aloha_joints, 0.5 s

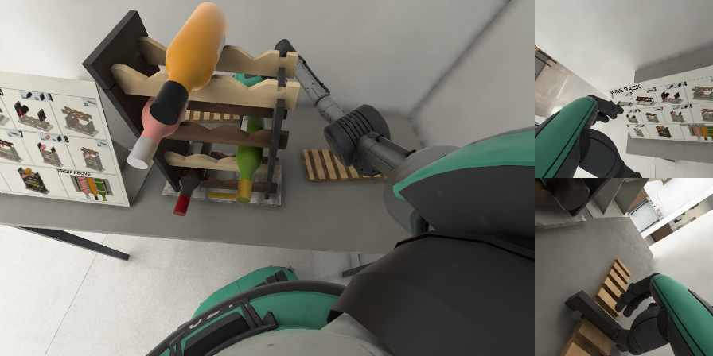R joints 61 23 -20 45 73 -71 -85, 688 -242 66, 29 8 -95, 30 94 17, 20, tips 15 29 124, 24 64 125, 6 64 125, -10 40 66, -21 39 60. L joints 77 55 -15 103 64 -115 21, 484 356 426, 0 0 -100, -100 0 0, 96, tips 15 12 123, 21 -106 124, 4 -106 125, -13 -107 122, -28 -104 102. Torso joints 225. Base. Head -27 50. Camera 129 -35 501, 45 -29 -84, -45 -89 7
[1.338, 0.960, -0.257, 1.802, 1.109, -2.012, 0.373, 1.00, 0.015, 0.012, 0.123, 0.021, -0.106, 0.124, 0.004, -0.106, 0.125, -0.013, -0.107, 0.122, -0.028, -0.104, 0.102, 1.069, 0.403, -0.345, 0.778, 1.278, -1.239, -1.490, 0.21, 0.015, 0.029, 0.124, 0.024, 0.064, 0.125, 0.006, 0.064, 0.125, -0.010, 0.040, 0.066, -0.021, 0.039, 0.060, 0.225, 0.000, 0.000, 0.000, -0.470, 0.873]

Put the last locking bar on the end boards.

[1.337, 0.961, -0.257, 1.802, 1.109, -2.012, 0.373, 1.00, 0.015, 0.012, 0.123, 0.021, -0.106, 0.124, 0.004, -0.106, 0.125, -0.013, -0.107, 0.122, -0.028, -0.104, 0.102, 1.069, 0.379, -0.339, 0.694, 1.284, -1.205, -1.564, 0.21, 0.015, 0.029, 0.124, 0.024, 0.064, 0.125, 0.006, 0.064, 0.125, -0.010, 0.040, 0.066, -0.021, 0.039, 0.060, 0.225, 0.000, 0.000, 0.000, -0.468, 0.872]
